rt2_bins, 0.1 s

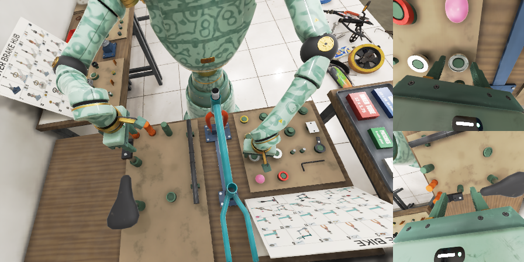R 494 -288 273, 0 0 -100, 100 1 0, 54. L 531 137 32, 0 0 -100, -25 -97 0, 60. Base. Camera 746 -36 787, -44 -7 -90, 10 99 -13

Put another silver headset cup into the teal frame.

0 128 128 128 128 128 128 130 128 128 128 128 128 128 209 128 128 128
